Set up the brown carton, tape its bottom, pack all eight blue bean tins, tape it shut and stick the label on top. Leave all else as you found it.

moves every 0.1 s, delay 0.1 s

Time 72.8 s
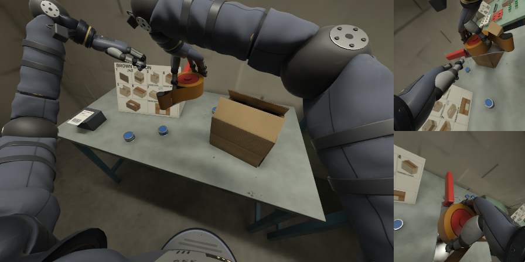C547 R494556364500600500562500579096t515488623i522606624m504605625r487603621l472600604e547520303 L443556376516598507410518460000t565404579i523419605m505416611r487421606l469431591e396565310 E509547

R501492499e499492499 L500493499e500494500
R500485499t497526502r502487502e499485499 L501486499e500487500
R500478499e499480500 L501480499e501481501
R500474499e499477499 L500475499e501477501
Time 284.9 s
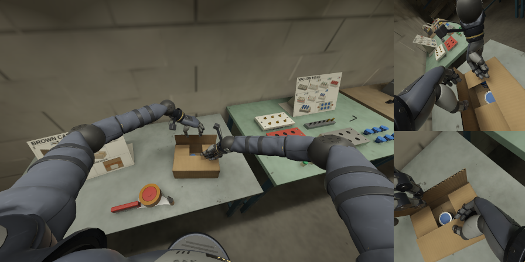C547 R513663359423564499552563558018t515531624i521562626m502565626r488564622l472565609e591575302 L498640376506600502401506484051t515484625i521419626m504418625r487417622l473413609e417581318 E509547

R500509500m502498500 L495497514502483494500t500491500i500512500m500512500r500512500l500511500
R500509500 L495497513502482493500t500491500i500513500m500512500r500512500l500512500
R500508499 L497498510501486494500t500490500i500512500m500512500r500513500l500512500
Li500506500m500505500r500506500l500512500
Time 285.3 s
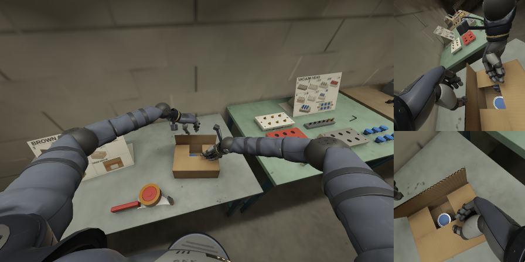C547 R513665360424564499552562558017t515531624i521562626m504563626r488560620l472565609e589576302 L496639382515599507410516460025t515474625i521434626m504433625r487432622l472428609e412582316 E509547

Rr498507502 Li500505500m500505500r500506500l500505500
L500501502t500494498i500505499m500502499l500504500
Rr498508503 Lt502480493i500512496m500507498
Rr498509503 Lt500495499i500503499m500501500
